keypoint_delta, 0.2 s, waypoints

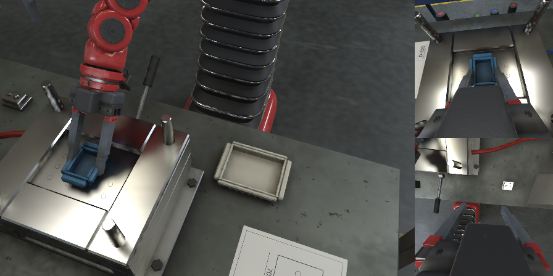R -353 372 552, 0 100 0, -94 0 33, 80. L -211 516 307, -23 71 -67, -94 0 33, 44. Camera 670, 1 82 58, 100 -1 0

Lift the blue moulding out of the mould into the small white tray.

R500500500499500500499500500 L502496499505500498493500502
